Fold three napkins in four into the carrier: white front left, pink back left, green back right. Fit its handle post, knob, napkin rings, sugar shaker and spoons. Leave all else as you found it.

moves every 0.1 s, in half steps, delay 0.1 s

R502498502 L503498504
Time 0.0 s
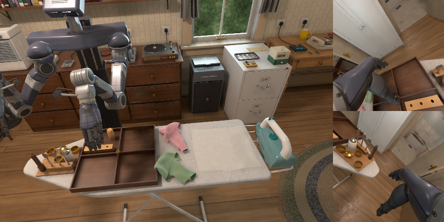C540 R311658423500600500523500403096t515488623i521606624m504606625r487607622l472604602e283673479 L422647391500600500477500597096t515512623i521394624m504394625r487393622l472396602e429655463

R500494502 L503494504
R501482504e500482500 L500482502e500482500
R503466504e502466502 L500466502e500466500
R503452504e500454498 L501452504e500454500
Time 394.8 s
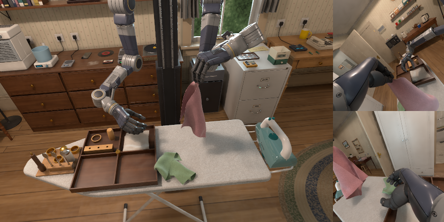C540 R470655418586550507516485403050t515514624i521579625m504580625r487580622l473582609e450625510 L528602420459591489588542523000t513456625i522450626m504447626r487453621l473451610e548615481

hold
hold
hold
R503498504
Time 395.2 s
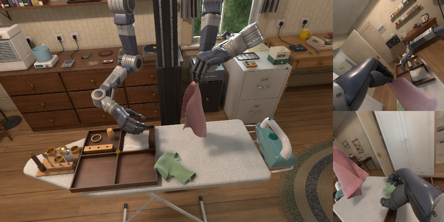C540 R470655418586550507516485403050t515514624i521579625m504580625r487580622l473582609e450625510 L528602421459591489588542523000t513456625i522450626m504447626r487453621l473451610e548615481

hold
hold
hold
hold
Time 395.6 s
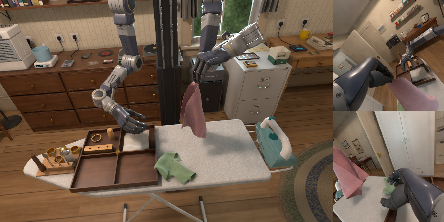C540 R470655418586550507516485403050t515514624i521579625m504580625r487580622l473582609e450625510 L528602421459591489588542523000t513456625i522450626m504447626r487453621l473451610e548615481

hold
hold
Rt500502500i500499500m500499500r500499500l500499500
R506500501502496498500t500503500r500497500l500497500 L497500507
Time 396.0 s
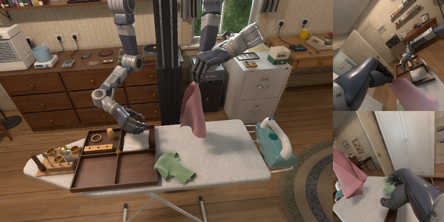C540 R470655418586550507516485403050t515514624i521579625m504580625r487580622l473582609e450625510 L528602421459591489588542523000t513456625i522450626m504447626r487453621l473451610e548615481

R510502500505492497500t500509499i500496500m500498500 L494498511e507504507
R516504499507486495500t500503500i500499500m500499500 L491498514e510506510
R522504498509482492500t500508499i500495500m500497500 L489500516e509508513
R524504497509482492500t500497500i500499500m500498500 L487500519e507508515
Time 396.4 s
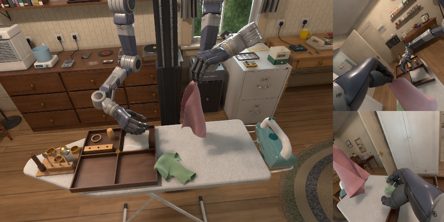C540 R472655418587548514522487403042t515520624i521577625m504578625r487577622l473579609e448625507 L527602422460591489588542523000t513456625i522450626m504447626r487453621l473451610e549616482

R524504499509482494500 L489498518e507506515
R526506499509480494500i500502500 L490498520e507506515
R526506497509480492500 L490500520500502502500e507508513
R524504497509482492500 L489500518e507508513
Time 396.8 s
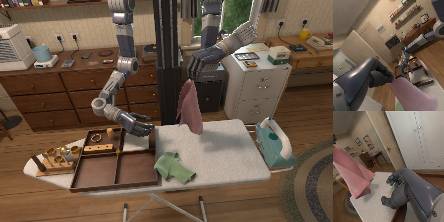C540 R478656418586541530536493407043t515518624i521576625m504576625r487577622l473579609e445624498 L524602426460591489588542523000t513456625i522450626m504447626r487453621l473451610e550617486

R524504497509482492500 L487500517e507506513
R526506497509480492500 L487498519e507506515
R524506499509480494500 L489500518e507506515
R524506499507482495500 L489498518
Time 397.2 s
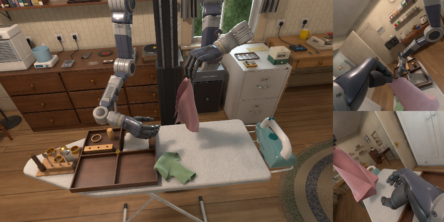C540 R483657418583533545549496413044t515517624i521577625m504576625r487577622l473579609e443621488 L521602429459591490588542522000t513456625i522450626m504447626r487453621l473451610e552619489

R526506499507482493500 L487498519
R526506497509480492500 L487500519
R524506497509482494500 L487500519
R520504498507486496500 L491500516
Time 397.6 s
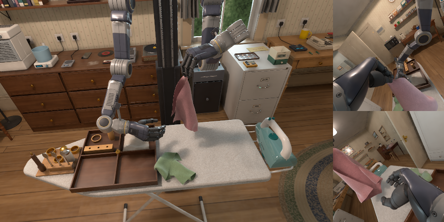C540 R488659418577525559561499421044t515517624i521577625m504576625r487577622l473579609e442616476 L519602433459591490588542522000t513456625i522450626m504447626r487453621l473451610e552620492

R515500501505490497500 L494500511
R509498502502494498500 L497498507
hold
hold
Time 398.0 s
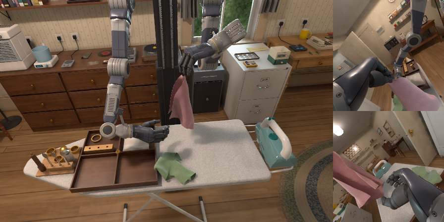C540 R491659417572520566568500426044t515517624i521577625m504576625r487577622l473579609e442610466 L517602435459591490588543522000t513456625i522450626m504447626r487453621l473451610e552621494

hold
hold
hold
hold
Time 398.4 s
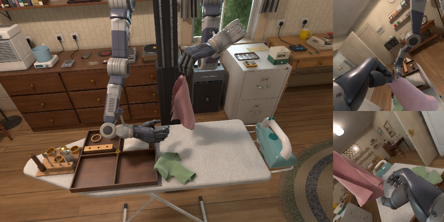C540 R491659417572520566568500426044t515517624i521577625m504576625r487577622l473579609e442610466 L517602435459591490588543522000t513456625i522450626m504447626r487453621l473451610e552621494

hold
hold
hold
hold
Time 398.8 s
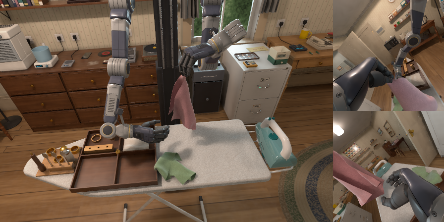C540 R491659417572521566568500426044t515517624i521577625m504576625r487577622l473579609e442610466 L517602435459591490588543522000t513456625i522450626m504447626r487453621l473451610e552621494

hold
hold
hold
hold
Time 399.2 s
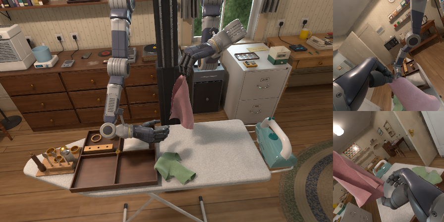C540 R491659417572521566568500426044t515517624i521577625m504576625r487577622l473579609e442610466 L517602435459591490588543522000t513456625i522450626m504447626r487453621l473451610e552621494

hold
hold
hold
hold
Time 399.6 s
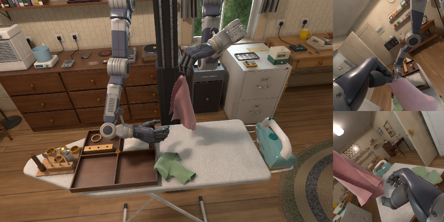C540 R491659417572521566568500426044t515517624i521577625m504576625r487577622l473579609e442610466 L517602435459591490588543522000t513456625i522450626m504447626r487453621l473451610e552621494

hold
hold
hold
hold
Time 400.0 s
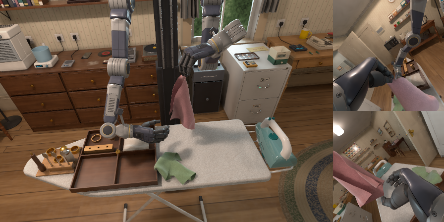C540 R491659417572521566568500426044t515517624i521577625m504576625r487577622l473579609e442610466 L517602435459591490588543522000t513456625i522450626m504447626r487453621l473451610e552621494

hold
hold
hold
hold
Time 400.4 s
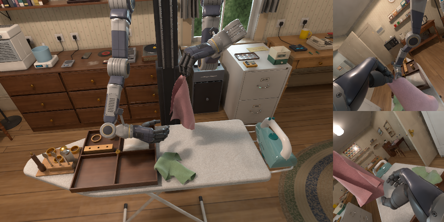C540 R491659417572521566568500426044t515517624i521577625m504576625r487577622l473579609e442610466 L517602435459591490588543522000t513456625i522450626m504447626r487453621l473451610e552621494

hold
hold
hold
hold
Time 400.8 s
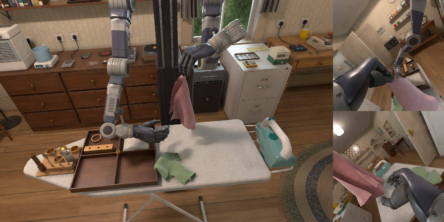C540 R491659417572521566568500426044t515517624i521577625m504576625r487577622l473579609e442610466 L517602435459591490588543522000t513456625i522450626m504447626r487453621l473451610e552621494

hold
hold
hold
hold
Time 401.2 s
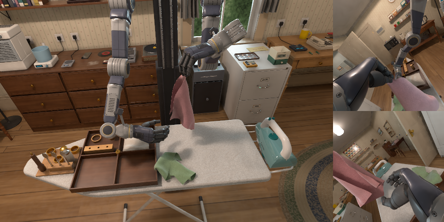C540 R491659417572521566568500426044t515517624i521577625m504576625r487577622l473579609e442610466 L517602435459591490588543522000t513456625i522450626m504447626r487453621l473451610e552621494

hold
hold
hold
R502492510502500498500t500501500i500498500m500498500r500498500l500499500
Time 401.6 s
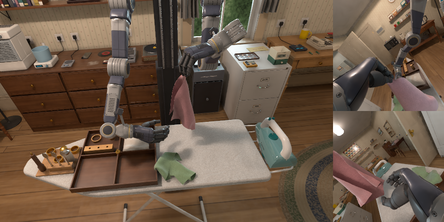C540 R491659417572521566568500426044t515517624i521577625m504576625r487577622l473579609e442610466 L517602435459591490588543522000t513456625i522450626m504447626r487453621l473451610e552621494

R503484518503500495500t500505500i500495500m500495500r500495500l500495500
R505478526507500493500r500495500
R508474531509500492500i500495500m500495500r500495500l500495500
R513478534508500490500t500503500i500496500m500496500r500496500l500496500
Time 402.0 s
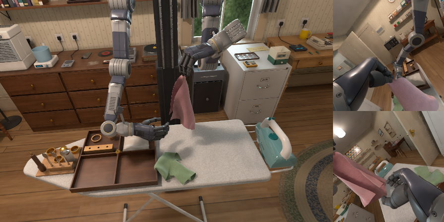C540 R492656420573516567568500426037t515521624i521573625m504572625r487573622l473575609e443614471 L517602434459591490588543522000t513456625i522450626m504447626r487453621l473451610e552621494

R515484534508500490500t500503500r500497500
R518492531507500493500t500500501i501500500m499500500l500498500
R520498531503500495500t500503500i500497500m500499500r500494500l500494500
R524500530t500502500i500499500r500499500l500499500
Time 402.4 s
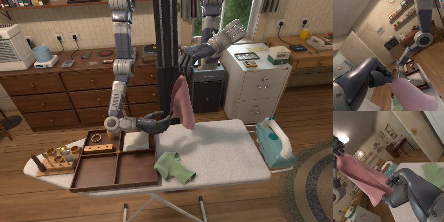C540 R495653427574508567567500426030t515524624i521569625m504569625r487569622l473572609e445619480 L517602435459591490588543522000t513456625i522450626m504447626r487453621l473451610e552621494

R524502530t500505499i500497500m500498500r500495500l500495500
R522502526t500501500i500501500m499500500r500503500l500503500
R516502519m500501500l500502500
R508500511m500501500
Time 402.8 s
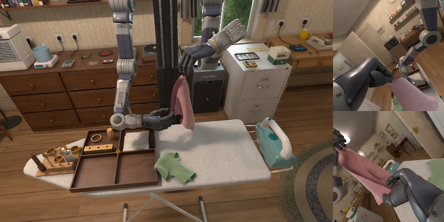C540 R500653433574507567567500426025t515527624i521567625m504568625r487565622l473568609e447621487 L517602435459590490588543522000t513456625i522450626m504447626r487453621l473451610e552621494

Rt500499500
hold
hold
hold
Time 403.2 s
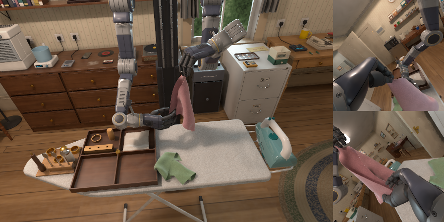C540 R501653434574507567567500426028t515526624i521568625m504568625r487569622l473571609e447622488 L517602435459590490588543522000t513456625i522450626m504447626r487453621l473451610e552621494

hold
hold
hold
hold
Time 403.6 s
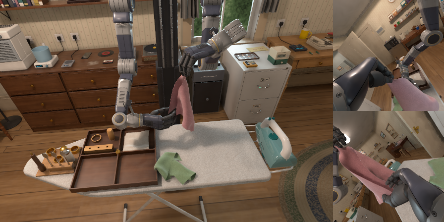C540 R501653434574507567567500426028t515525624i521568625m504568625r487569622l473571609e447622488 L517602435459590490588543522000t513456625i522450626m504447626r487453621l473451610e552621494

hold
hold
hold
hold
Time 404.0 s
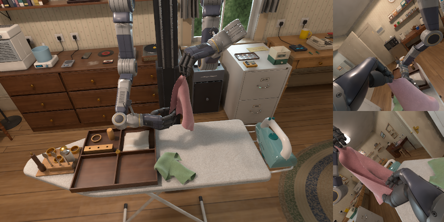C540 R501654434574507567567500426028t515525624i521568625m504568625r487569622l473571609e447622488 L517602435459590490588543522000t513456625i522450626m504447626r487453621l473451610e552621494

hold
hold
hold
hold
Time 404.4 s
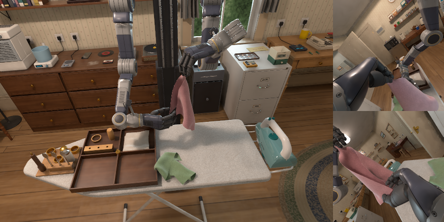C540 R501653434574507567567500426028t515525624i521568625m504568625r487569622l473571609e447622488 L517602435459590490588543522000t513456625i522450626m504447626r487453621l473451610e552621494

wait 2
Ri500499500m500499500r500499500l500499500
Rt500505500i500495500m500495500r500494500l500495500
hold
Ri500495500m500495500r500494500l500495500
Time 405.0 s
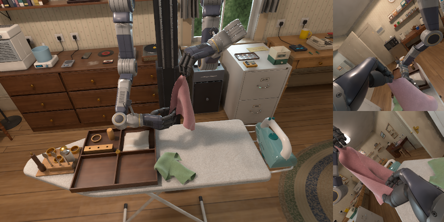C540 R501653434574507567567500426026t515526624i521567625m504567625r487568622l473569609e447622488 L517602435459590490588543522000t513456625i522450626m504447626r487453621l473451610e552621494

Rt500504500i500495500m500495500r500494500l500495500
Rt500503500i500495500m500495500r500494500l500495500
Rt500503500i500495500m500495500r500494500l500495500
Rt500504500i500494500m500495500r500494500l500495500
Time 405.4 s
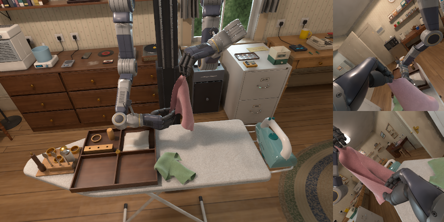C540 R501653434574507567567500426014t515532624i521561626m504561625r487559622l472562609e447622488 L517602435459590490588543522000t513456625i522450626m504447626r487453621l473451610e552621494

Rt500504500i500494500m500495500r500494500l500495500
Rt500504500i500494500m500495500r500494500l500495500
Rt500504500i500494500m500495500r500494499l500495500
Rt500504500i500494499m500495500r500495499l500494500
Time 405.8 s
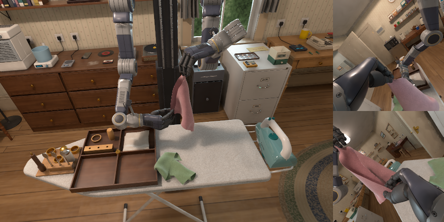C540 R501653434574507567567500426003t515536624i521554626m504555626r487552622l472556609e447622488 L517602435459590490588543522000t513456625i522450626m504447626r487453621l473451610e552621494

Rt500504500i500494499m500494500l500494500
Rt500505500m500495500
Rt500506500
Rt500508499
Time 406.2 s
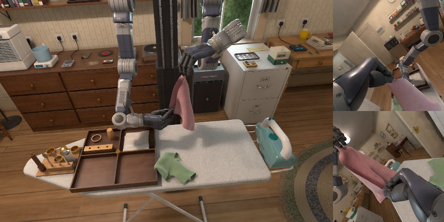C540 R501653434574507567567500426000t515537625i521549625m504549626r487547621l472550610e447622488 L517602435459590490588543522000t513456625i522450626m504447626r487453621l473451610e552621494

Rt501508497i499496498m500497498
Rt501515495i499492497m501495497
Rt502521491i499489495m501493496
hold
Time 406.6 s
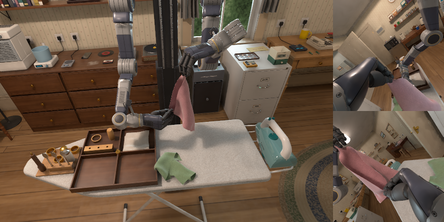C540 R501653434574507567567500426000t515538625i521548625m504548626r487547621l472549609e447622488 L517602435459590490588543522000t513456625i522450626m504447626r487453621l473451610e552621494

Rt502521492
hold
hold
hold
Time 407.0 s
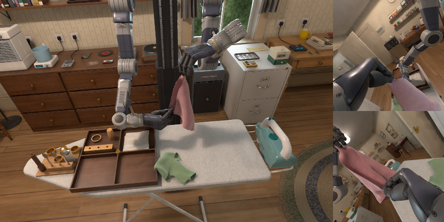C540 R501653434574507567567500426000t516541625i523548625m504547626r487547621l472549609e447622488 L517602435459590490588543522000t513456625i522450626m504447626r487453621l473451610e552621494

hold
hold
hold
hold
hold
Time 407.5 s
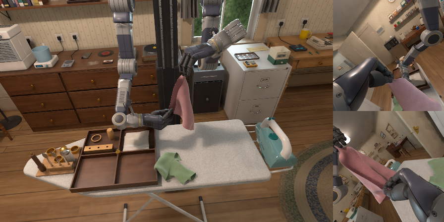C540 R501653434574507567567500426000t516541625i523548625m504547626r487547621l472549609e447622488 L517602435459590490588543522000t513456625i522450626m504447626r487453621l473451610e552621494

hold
hold
hold
hold
